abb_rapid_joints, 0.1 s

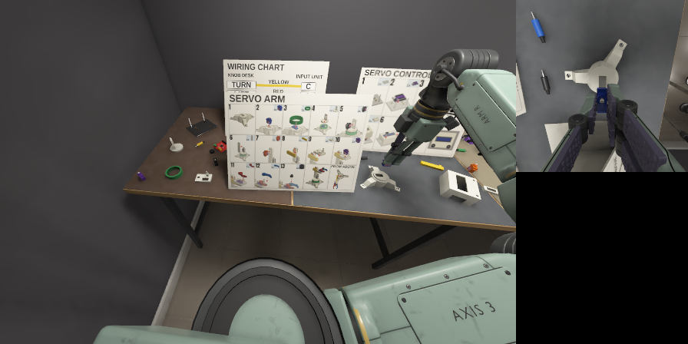R joints 81 105 -79 79 -77 103 91, 664 -364 113, 0 0 -100, -100 0 0, 11. Torso joints 574. Base. Camera 234 8 482, 66 7 -75, 10 -99 0
MoveAbsJ [81.0,104.7,-79.3,79.4,-77.3,102.9,91.4], vmax, fine, tool0;
g_MoveTo 11.3;
Set_torso [574.3];
Set_base [0.0,0.0,0.0];

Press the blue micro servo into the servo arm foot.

MoveAbsJ [81.6,103.4,-80.2,80.9,-78.1,101.4,92.0], vmax, fine, tool0;
g_MoveTo 0.2;
Set_base [0.0,-0.1,0.0];
